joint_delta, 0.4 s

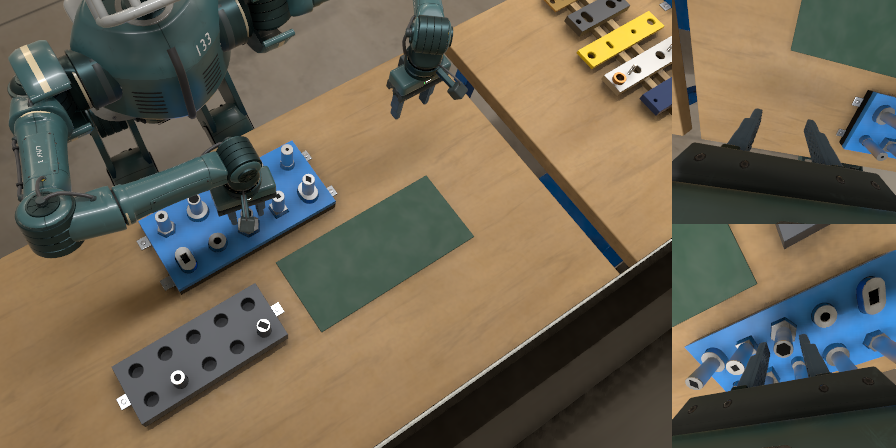R joints 107 17 -96 106 -74 85 -83, 374 -4 89, 0 0 -100, -17 -99 0, 42. L joints 115 79 -91 113 -76 109 -143, 360 379 157, 0 0 -100, 1 -100 0, 60. Torso joints 255. Base. Camera 882 -210 1253, -31 27 -91, 53 84 6

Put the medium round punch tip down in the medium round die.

R517547521475521542429500 L500499500500500500500500 B500500500
